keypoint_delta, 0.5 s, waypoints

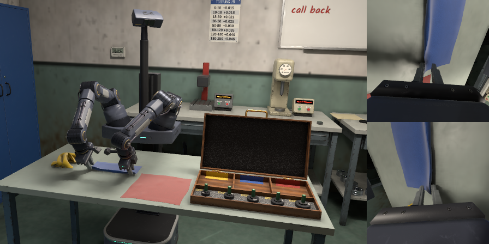R -455 608 1459, 10 85 52, -17 53 -83, 18. L -240 610 1414, 11 85 52, 17 -53 83, 18. Base. Camera 636, 1 24 97, 100 -3 0

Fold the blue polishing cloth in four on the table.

R496492481499502499499502499 L496492481501501498500501498 B500500500
